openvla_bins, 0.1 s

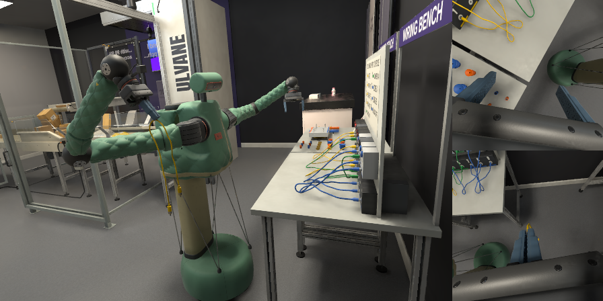R -243 -118 873, 64 77 5, -24 26 -94, 3. L 488 -291 1823, 4 98 -19, -99 6 14, 110. Base. Camera 1374, -10 -97 -24

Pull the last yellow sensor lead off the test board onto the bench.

129 128 128 128 128 128 0 128 128 128 128 128 128 255 128 128 128
